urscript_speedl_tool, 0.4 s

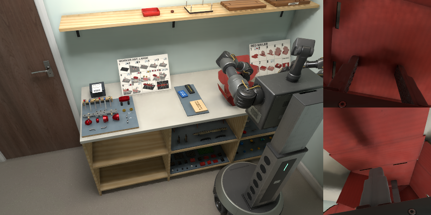R 853 1184 1566, -65 76 -8, 20 7 -98, 0. L 620 1222 1489, 0 100 0, 97 0 24, 59. Base. Camera 2037, 0 66 75, 100 0 0

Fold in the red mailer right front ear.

speedl(in_tool([0.049, 0.131, -0.043, 0.25, 0.11, -0.25]), a=5) # right
rq_move(255) # right
speedl(in_tool([0.000, 0.000, 0.000, 0.00, 0.00, 0.00]), a=5) # left
rq_move(117) # left
set_base([0.000, 0.000, 0.000])
